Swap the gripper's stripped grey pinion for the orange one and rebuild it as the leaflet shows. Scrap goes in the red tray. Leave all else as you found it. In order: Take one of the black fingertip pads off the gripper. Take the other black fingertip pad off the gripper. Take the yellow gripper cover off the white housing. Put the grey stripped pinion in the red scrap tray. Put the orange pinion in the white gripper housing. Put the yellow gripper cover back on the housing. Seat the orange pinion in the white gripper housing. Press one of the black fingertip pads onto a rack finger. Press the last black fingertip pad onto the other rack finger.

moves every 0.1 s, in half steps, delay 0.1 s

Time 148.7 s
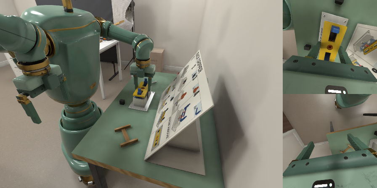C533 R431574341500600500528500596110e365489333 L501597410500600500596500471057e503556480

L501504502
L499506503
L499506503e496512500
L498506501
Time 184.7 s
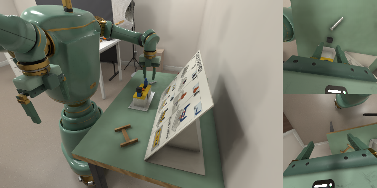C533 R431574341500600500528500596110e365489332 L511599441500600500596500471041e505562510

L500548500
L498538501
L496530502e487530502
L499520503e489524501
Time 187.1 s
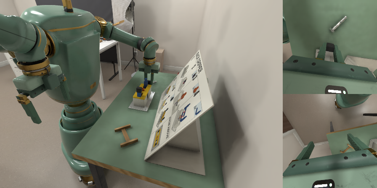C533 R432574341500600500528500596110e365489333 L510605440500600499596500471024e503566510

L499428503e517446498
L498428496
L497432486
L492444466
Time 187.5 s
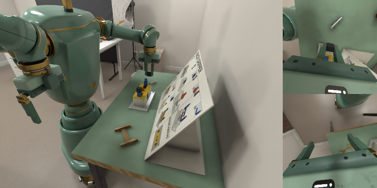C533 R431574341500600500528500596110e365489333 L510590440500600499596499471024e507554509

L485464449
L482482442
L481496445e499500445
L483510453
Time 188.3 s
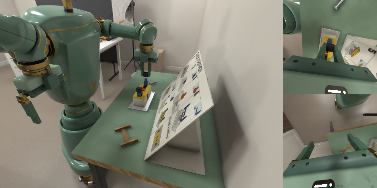C533 R431574341500600500528500596110e365489333 L505585423500600500596500471024e508549492

L499502503
hold
hold
L499500498
hold
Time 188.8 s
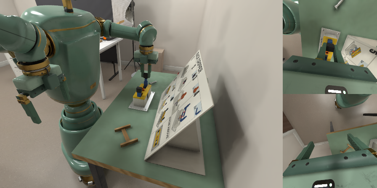C533 R431574341500600500528500596110e365489333 L505586423500600500596500471024e507550492

L499502498
hold
hold
hold
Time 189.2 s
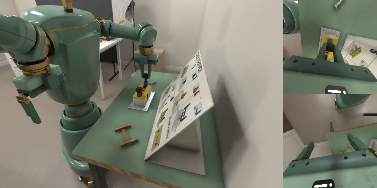C533 R431574341500600500528500596110e365489333 L505587423500600500596500471024e507550492

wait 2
L497500499
L499502498
L499504498
hold
L498502501
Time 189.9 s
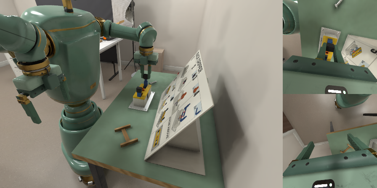C533 R431574341500600500528500596110e365489333 L505587422500600500596500471024e507550492

L498504501
L500506500
hold
hold
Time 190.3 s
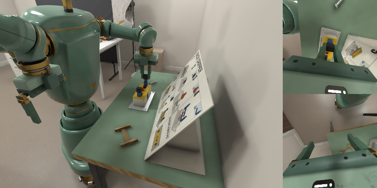C533 R431574341500600500528500596110e365489333 L505588423500600500596500471024e507551492

hold
L500500500
hold
hold
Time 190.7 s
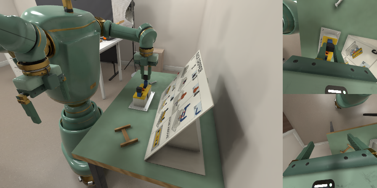C533 R431574341500600500528500596110e365489333 L505589422500600500596500471024e507551492

hold
L498500501
L498502501
hold
L499502503
L499504503
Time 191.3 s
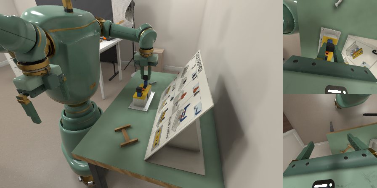C533 R431574341500600500528500596110e365489333 L505589422500600500596500471024e507552492

L497504504
L497504504
hold
L498502501
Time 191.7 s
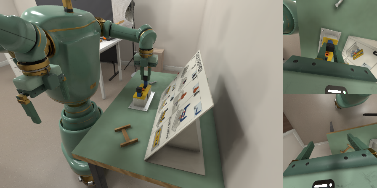C533 R431574341500600500528500596110e365489333 L505590423500600500596500471024e507552492

hold
hold
L500498500
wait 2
L500500500
hold
L500502500
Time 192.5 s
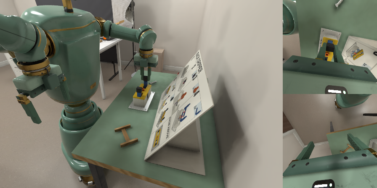C533 R431574341500600500528500596110e365489333 L505590423500600500596500471024e507553492

L499504498
L499504498
L498504501
L501506502
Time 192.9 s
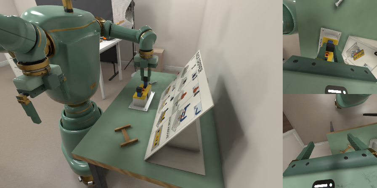C533 R431574341500600500528500596110e365489333 L505591423500600500596500471024e507553492

L500508500
L500508500
L501510502
hold
L503512501
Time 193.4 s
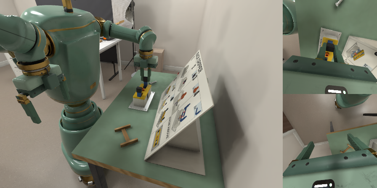C533 R431574341500600500528500596110e365489333 L505591423500600499596500471024e507554492

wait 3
L501506502
L501502502500500500517
hold
hold
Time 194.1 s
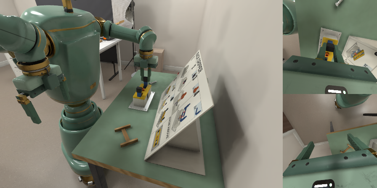C533 R431574341500600500528500596110e365489333 L505591423500600499596500471024e507554492

hold
hold
hold
hold
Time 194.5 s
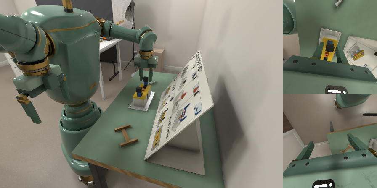C533 R431574341500600500528500596110e365489333 L505592423500600499596500471041e507554493

L498498501
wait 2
L500492500e498500496
L500484500
L499472498
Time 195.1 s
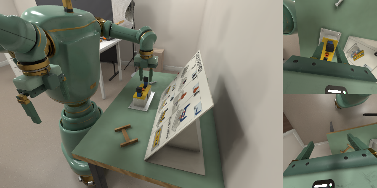C533 R432574341500600500528500596110e365489333 L505591423500600499596500471041e507554492

L501462497500500500508
L502448504
L501442511500500500515
L498444526
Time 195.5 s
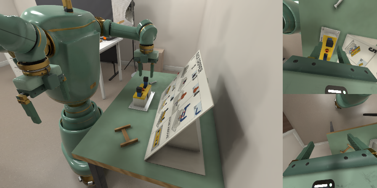C533 R432574341500600500528500596110e365489333 L505583423500600499596500471049e508547492

L495452539500500500515e506462533
L493460553e505472549
L493468562500500500514e503476555
L492474563e500478556
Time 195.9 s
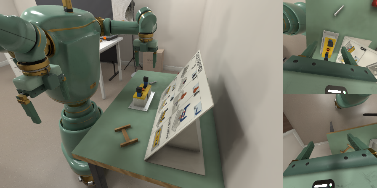C533 R431574341500600500528500596110e365489333 L505573430501600499596499471078e509539499

L492478558503500501515e498480553
L491482552
L493486544501500502503
L496490531
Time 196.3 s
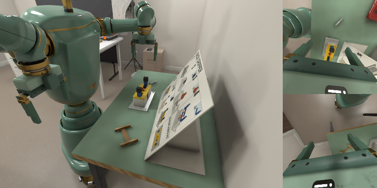C533 R431574341500600500528500596110e365489333 L503568442501600500596499471107e509535511

L497494520
L497496511
hold
hold
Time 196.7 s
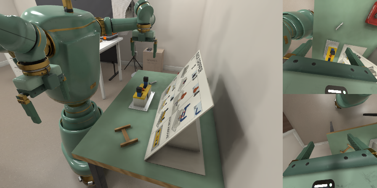C533 R431574341500600500528500596110e365489333 L502567447500600499596500471110e508533515

L500500500
hold
hold
hold
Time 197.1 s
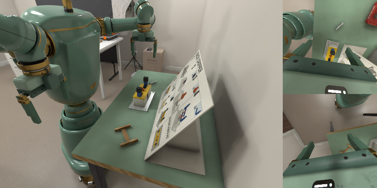C533 R431574341500600500528500596110e365489333 L502567447500600500596500471110e508533515

hold
hold
hold
hold
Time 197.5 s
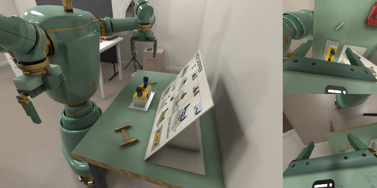C533 R431574341500600500528500596110e365489333 L502567447500600500596500471110e508533515

done
